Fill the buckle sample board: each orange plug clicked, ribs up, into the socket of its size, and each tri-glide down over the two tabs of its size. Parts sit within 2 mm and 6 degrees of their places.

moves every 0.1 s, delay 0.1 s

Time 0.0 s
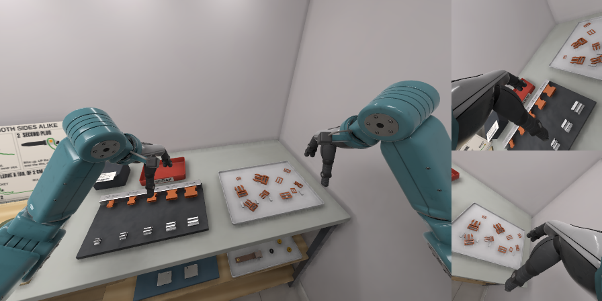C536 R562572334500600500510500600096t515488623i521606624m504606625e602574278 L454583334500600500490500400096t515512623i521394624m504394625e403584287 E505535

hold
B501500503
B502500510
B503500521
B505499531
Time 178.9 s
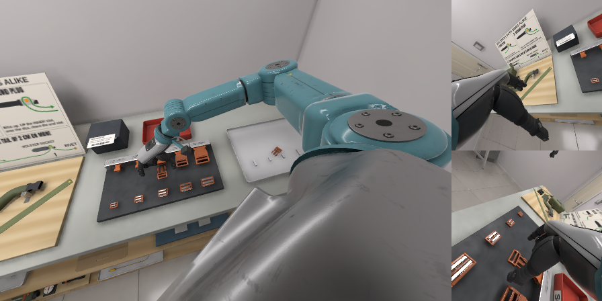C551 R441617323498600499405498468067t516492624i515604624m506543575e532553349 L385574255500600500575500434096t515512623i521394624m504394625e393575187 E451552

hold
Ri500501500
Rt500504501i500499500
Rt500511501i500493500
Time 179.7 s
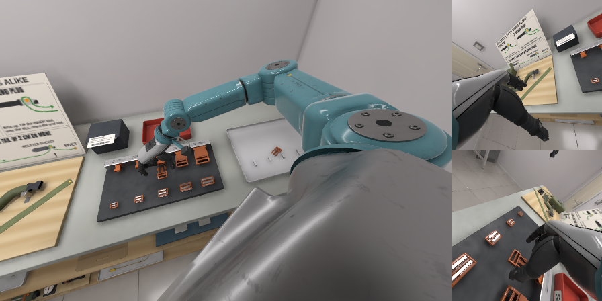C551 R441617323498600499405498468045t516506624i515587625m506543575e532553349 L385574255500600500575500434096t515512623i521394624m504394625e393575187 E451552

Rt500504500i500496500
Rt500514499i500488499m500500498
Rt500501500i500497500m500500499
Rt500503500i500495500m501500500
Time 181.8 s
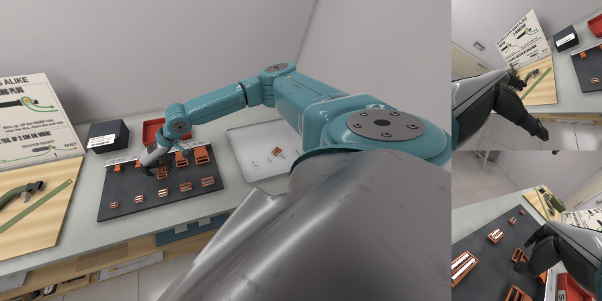C551 R441620323498600499405497468026t515518624i515575626m506543574e532555349 L385574255500600500575500434096t515512623i521394624m504394625e393575187 E451552

R500502500
hold
R501501500
hold
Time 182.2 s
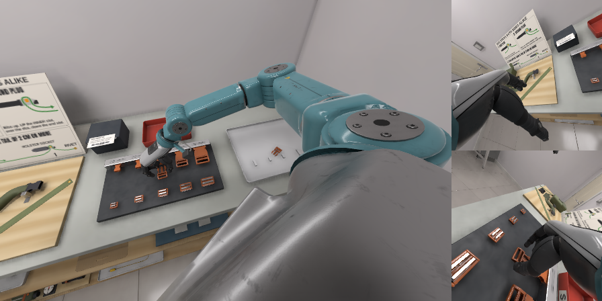C551 R441621323498600499405498468026t515518624i515575626m506543574e532555349 L385574255500600500575500434096t515512623i521394624m504394625e393575187 E451552

R500500500
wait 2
R499501500
R499503501
R499506500
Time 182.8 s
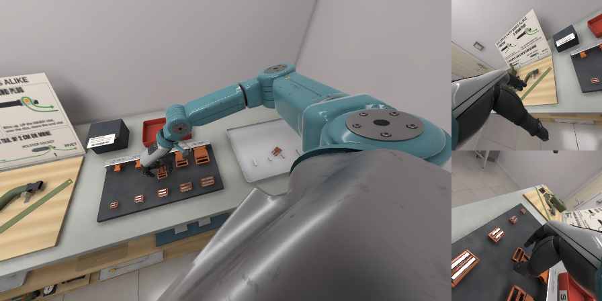C551 R441621323498600499405498468026t515518624i515575626m506543574e532555349 L385574255500600500575500434096t515512623i521394624m504394625e393575187 E451552

R498507499
R499505499
R500504500
R500504500
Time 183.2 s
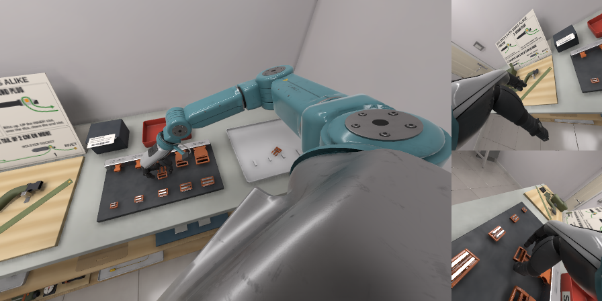C551 R440623323498600500405498468026t515518624i515575626m506543574e531556349 L385574255500600500575500434096t515512623i521394624m504394625e393575187 E451552

hold
R500505500
hold
Rt499501500
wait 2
R501504500500500500500
R502503499500500499500t499502501
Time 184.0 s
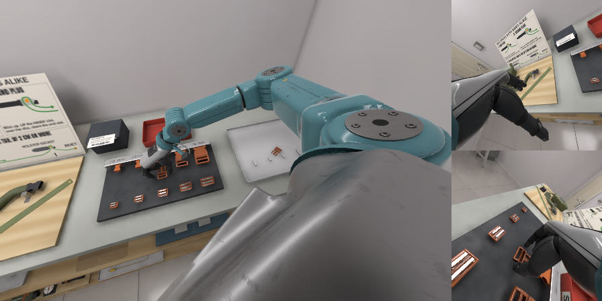C551 R440623323498600500405498468027t515518624i515575626m506543574e530556349 L385574255500600500575500434096t515512623i521394624m504394625e393575187 E451552

R502502499500500499500
R503502500
hold
Rt500499500
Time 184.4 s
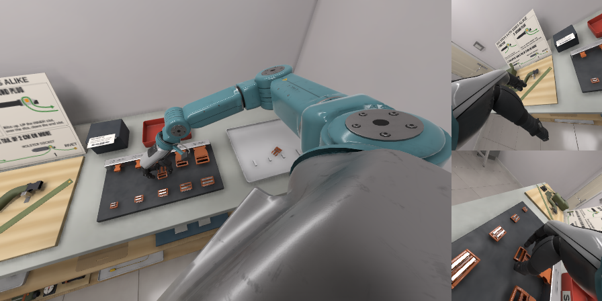C551 R441623323499600500405499468024t515520625i515576626m506543574e531556349 L385574255500600500575500434096t515512623i521394624m504394625e393575187 E451552

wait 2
Rt500505500i500495500
Ri500494500
Rt500506500i500494500
Rt501507500i500493500
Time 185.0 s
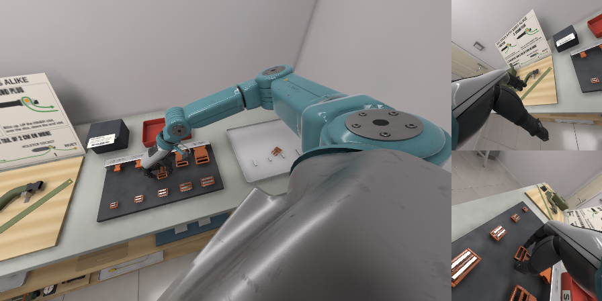C551 R441623323499600500405499468021t514522625i515571626m506543574e531556349 L385574255500600500575500434096t515512623i521394624m504394625e393575187 E451552

Rt501507500i500493500
R500503500500500500500t501503499i500497499
Rt501508498i501494498m500500499
Rt501513497i502489497m500500497
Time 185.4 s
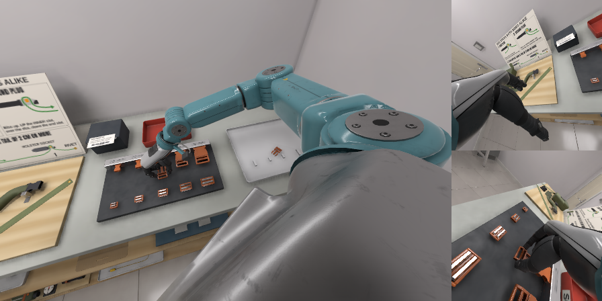C551 R441623323500600500405500468017t515523625i515568626m506543574e531556349 L385574255500600500575500434096t515512623i521394624m504394625e393575187 E451552

Rt501517496i502486497
Rt501516496m500500497
Rm500500497
Rm500500497
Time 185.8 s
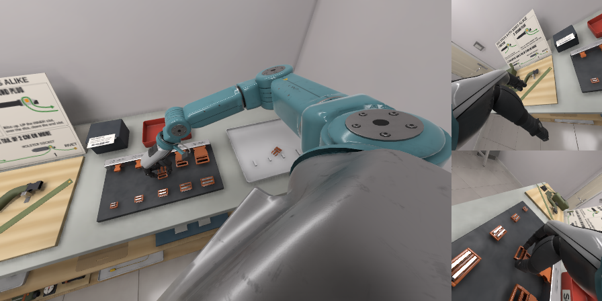C551 R441623323500600500405500468016t515524625i515567626m506544571e531556349 L385574255500600500575500434096t515512623i521394624m504394625e393575187 E451552

Rm500500497
hold
R500502499m500500497
R501501498
R501499497501501500500
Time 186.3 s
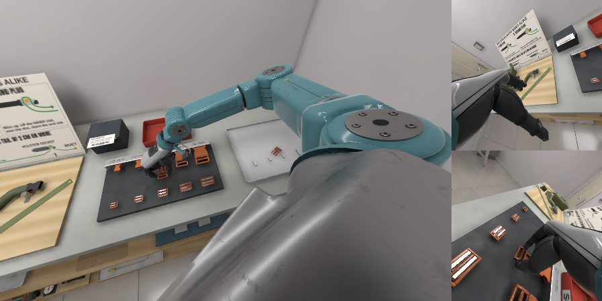C551 R441623323499600500405499468016t514525624i515567626m507544567e531556349 L385574255500600500575500434096t515512623i521394624m504394625e393575187 E451552

R500498498501502500500i502487496m500500497
R500496498501503500500
R500494498502503501500
R501495500502502501500m500501499
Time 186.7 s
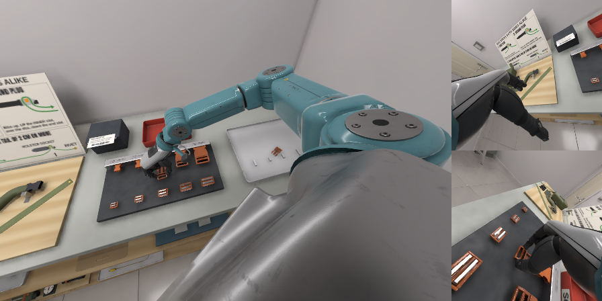C551 R441622322499600502404500471016t515525624i515568625m507544564e532556349 L385574255500600500575500434096t515512623i521394624m504394625e393575187 E451552

R501496501502502500500
R501497501501502500500
hold
hold
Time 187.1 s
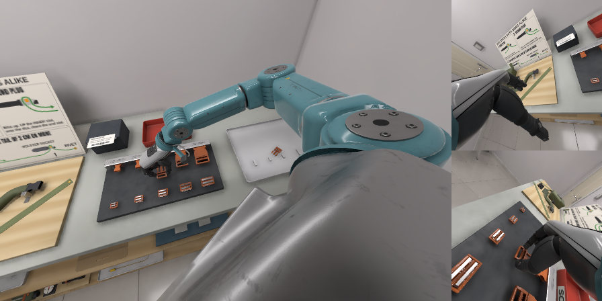C551 R442620322499600504403500474016t515525624i515568625m507545563e532556349 L385574255500600500575500434096t515512623i521394624m504394625e393575187 E451552

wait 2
R499500501
R498500503
R498500503
R499500503
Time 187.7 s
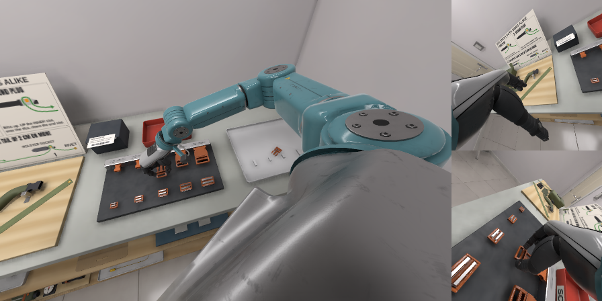C551 R441620323499600504404500474016t515525624i515568625m507545563e532556349 L385574255500600500575500434096t515512623i521394624m504394625e393575187 E451552

hold
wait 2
R499500501
Re498496501
R499499502
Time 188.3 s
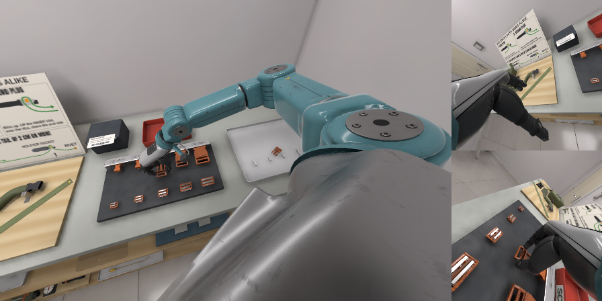C551 R441620323499600504404500474016t515525624i515568625m507545563e532555349 L385574255500600500575500434096t515512623i521394624m504394625e393575187 E451552

R499499503
hold
hold
R500500500
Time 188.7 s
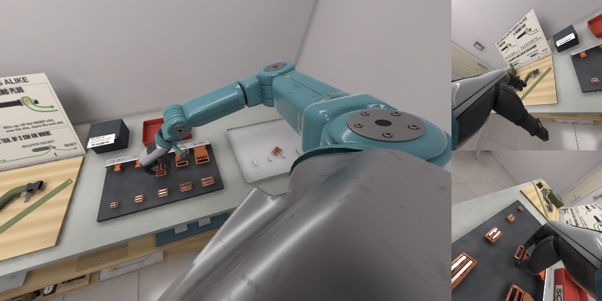C551 R441620324499600504404500474016t516525624i516567625m507545563e531554349 L385574255500600500575500434096t515512623i521394624m504394625e393575187 E451552

R501500499
R501500498
R502500497
hold
